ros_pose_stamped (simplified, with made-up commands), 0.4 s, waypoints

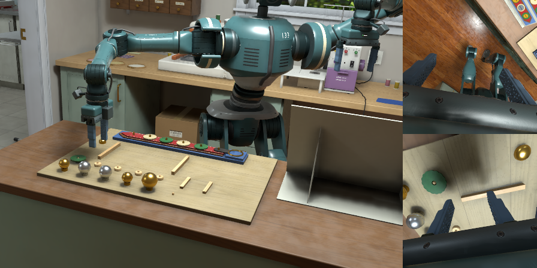R 301 -606 68, 0 1 -100, -85 53 0, 58. L 364 204 322, 0 0 -100, 0 -100 0, 110. Base. Camera 1588 -613 581, -90 24 -35, 23 97 6
right_pose: {position: {x: 0.3014, y: -0.6055, z: 0.0683}, orientation: {x: -0.484, y: 0.875, z: 0.003, w: 0.001}}
right_gripper: {position: 0.0577}
left_pose: {position: {x: 0.3636, y: 0.2036, z: 0.3219}, orientation: {x: 1.000, y: 0.001, z: 0.001, w: 0.000}}
left_gripper: {position: 0.1100}
base: {forward: 0.0000, left: 0.0000, turn_left: 0.000}

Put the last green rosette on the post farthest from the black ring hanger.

right_pose: {position: {x: 0.3334, y: -0.6630, z: 0.0516}, orientation: {x: -0.484, y: 0.875, z: -0.001, w: -0.001}}
left_pose: {position: {x: 0.3636, y: 0.2037, z: 0.3219}, orientation: {x: 1.000, y: 0.001, z: 0.000, w: 0.000}}
base: {forward: -0.0002, left: 0.0001, turn_left: 0.000}
